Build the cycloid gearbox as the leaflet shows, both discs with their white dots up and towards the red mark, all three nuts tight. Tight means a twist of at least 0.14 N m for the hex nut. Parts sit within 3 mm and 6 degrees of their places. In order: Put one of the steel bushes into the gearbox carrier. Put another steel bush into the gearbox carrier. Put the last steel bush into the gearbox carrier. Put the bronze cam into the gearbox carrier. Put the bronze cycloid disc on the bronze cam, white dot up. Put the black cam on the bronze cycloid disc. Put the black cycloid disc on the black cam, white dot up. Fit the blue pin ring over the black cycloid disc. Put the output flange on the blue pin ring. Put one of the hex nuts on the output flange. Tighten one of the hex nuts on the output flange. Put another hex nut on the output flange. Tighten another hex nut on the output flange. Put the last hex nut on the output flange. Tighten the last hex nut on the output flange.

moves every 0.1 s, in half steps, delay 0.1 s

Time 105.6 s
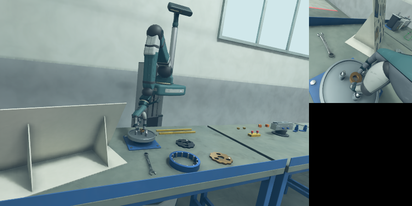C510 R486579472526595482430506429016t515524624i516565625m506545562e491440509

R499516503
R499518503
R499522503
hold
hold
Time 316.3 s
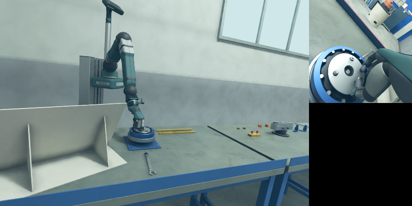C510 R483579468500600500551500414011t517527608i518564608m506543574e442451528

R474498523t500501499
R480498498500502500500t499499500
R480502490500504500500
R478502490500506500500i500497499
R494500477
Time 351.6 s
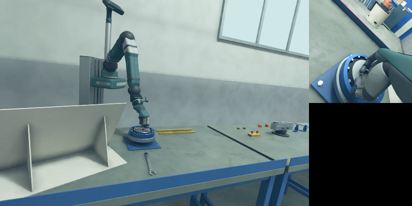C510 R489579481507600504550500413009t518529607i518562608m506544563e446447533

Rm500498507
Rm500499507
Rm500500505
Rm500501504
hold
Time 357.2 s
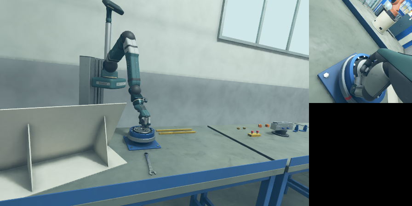C510 R488579484500600500560500420009t519530606i518566608m506544574e447447534

R480500485
R503500472
R525500467i500497499
R525502487500498500500
R519500506500496500500i500499500
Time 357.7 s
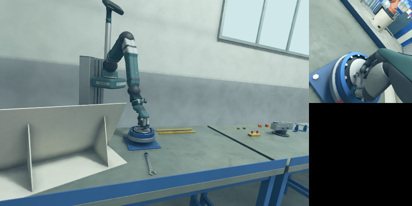C510 R488580478500600500558500418009t517529606i518564608m506544574e446449532

R523498507500496500500i500501500
R520500508
R496500525500498500500t502503499
R473500532500500500500t501502499
R473498513500502500500t500501500
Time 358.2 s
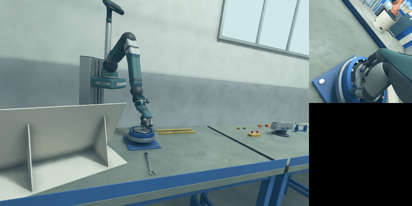C510 R491580482500600500560500420009t518530606i518564607m506544574e447448534

R483500493500504500500t499500500
R479502488500506500500t499499500i500497499
R482500485
R505500471i500495499
R525500467
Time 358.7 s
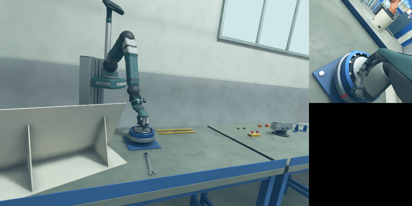C510 R486580481500600500558500418010t518530606i517566608m506544574e445447533

R523500488500498500500i500499500
R519498506500496500500i500501500
R523500507500496500500t503502499
R520500510500496500500t504503499
R496500525
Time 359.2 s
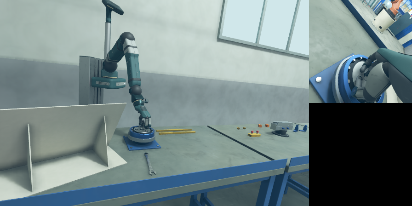C510 R491580480500600500559501419011t516528607i518564607m506544574e447449533

R473500532500500500500t501503499
R475498513500502500500t499500500
R483500493500504500500
R479502488500506500500
R482500485i500497500
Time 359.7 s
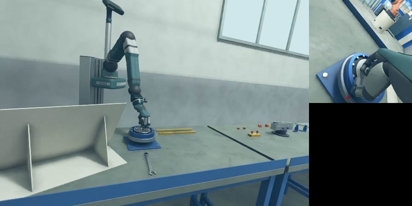C510 R488580483500600500559500419009t518530606i518566608m506544574e446447533

R503500470
R525500467i500496499
R525500487500498500500i500499500
R514498510
R503500516t503502499i500501500
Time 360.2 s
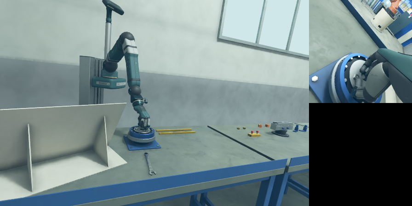C510 R489580478500600500558501419010t515528607i518563608m506544574e446449532

R496500512500500500500t504502499
R494500506t503502499
Rt501501499
hold
Rt499499500
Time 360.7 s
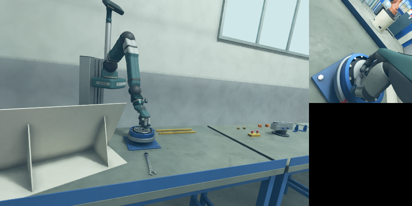C510 R489580481500600500559500419008t519530606i518564608m506544574e446448533

R500500506
R499500522500496500500
R497500524
R494500506500500500500
R487500492500504500500
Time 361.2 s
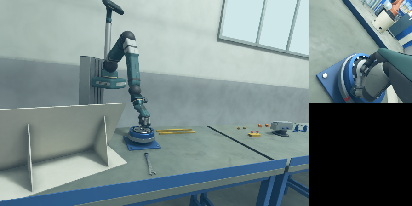C510 R489580484500600500560500420010t518530606i518566608m506544574e447447534

R478500490500506500500i500497499
R483500487
R505500471i500495499
R525500467
R523502488500498500500i500499500
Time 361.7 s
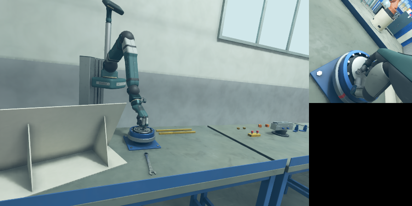C510 R487580479500600500558500418009t518529606i518564608m506544574e445448532

R519500506500496500500i500501500
R524498509500496500500t502503499
R520498510500496500500t503503499
R496500525t503504498
R473500532
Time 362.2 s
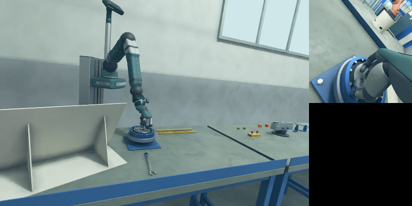C510 R492580480500600500560500420010t517529607i518564608m506544574e448449533

R473498513499502498500t500501500
R483500493500504500500t499499500
R477502487500506500500
R479500480502506499500t499499500i499498499
R502500468i500496499
